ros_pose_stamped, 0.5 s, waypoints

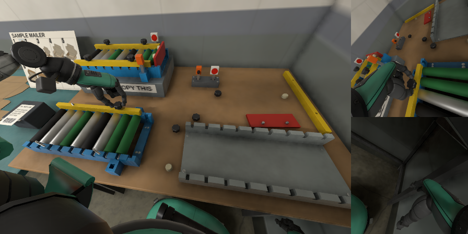R 224 -289 603, 0 0 -100, 100 0 0, 96, tips 15 -12 123, 21 106 124, 4 106 125, -13 107 122, -28 104 102. L 347 371 946, 0 0 -100, -81 59 0, 10, tips 7 -30 125, 24 -66 125, 6 -45 69, -10 -41 62, -21 -41 56. Base. Head 24 42. Camera 148 34 1248, 56 30 -77, 40 -91 -7
right_pose: {position: {x: 0.2244, y: -0.2890, z: 0.6028}, orientation: {x: -0.707, y: -0.707, z: 0.000, w: 0.000}}
right_gripper: {position: 0.0960}
right_thumb: {thumb_x: 0.0150, thumb_y: -0.0120, thumb_z: 0.1231}
right_index: {index_x: 0.0211, index_y: 0.1057, index_z: 0.1242}
right_middle: {middle_x: 0.0040, middle_y: 0.1062, middle_z: 0.1253}
right_ring: {ring_x: -0.0125, ring_y: 0.1067, ring_z: 0.1216}
right_little: {little_x: -0.0281, little_y: 0.1044, little_z: 0.1022}
left_pose: {position: {x: 0.3470, y: 0.3712, z: 0.9462}, orientation: {x: 0.453, y: -0.891, z: 0.000, w: 0.001}}
left_gripper: {position: 0.0101}
left_thumb: {thumb_x: 0.0066, thumb_y: -0.0304, thumb_z: 0.1248}
left_index: {index_x: 0.0237, index_y: -0.0661, index_z: 0.1253}
left_middle: {middle_x: 0.0065, middle_y: -0.0449, middle_z: 0.0690}
left_ring: {ring_x: -0.0101, ring_y: -0.0407, ring_z: 0.0622}
left_little: {little_x: -0.0212, little_y: -0.0408, little_z: 0.0555}
base: {forward: 0.0000, left: 0.0000, turn_left: 0.000}
head: {pan: 0.419, tilt: 0.732}

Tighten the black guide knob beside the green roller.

right_pose: {position: {x: 0.2245, y: -0.2890, z: 0.6027}, orientation: {x: -0.707, y: -0.707, z: 0.000, w: 0.000}}
right_thumb: {thumb_x: 0.0149, thumb_y: -0.0119, thumb_z: 0.1231}
right_index: {index_x: 0.0211, index_y: 0.1056, index_z: 0.1243}
right_middle: {middle_x: 0.0039, middle_y: 0.1062, middle_z: 0.1253}
right_ring: {ring_x: -0.0126, ring_y: 0.1067, ring_z: 0.1216}
left_pose: {position: {x: 0.3473, y: 0.3715, z: 0.9457}, orientation: {x: 0.453, y: -0.891, z: -0.001, w: 0.001}}
left_gripper: {position: 0.0045}
left_thumb: {thumb_x: -0.0031, thumb_y: -0.0339, thumb_z: 0.1243}
left_index: {index_x: 0.0327, index_y: -0.0636, index_z: 0.1250}
left_middle: {middle_x: 0.0064, middle_y: -0.0453, middle_z: 0.0684}
left_ring: {ring_x: -0.0101, ring_y: -0.0407, ring_z: 0.0624}
left_little: {little_x: -0.0209, little_y: -0.0408, little_z: 0.0555}
base: {forward: -0.0001, left: 0.0000, turn_left: 0.000}
head: {pan: 0.417, tilt: 0.731}
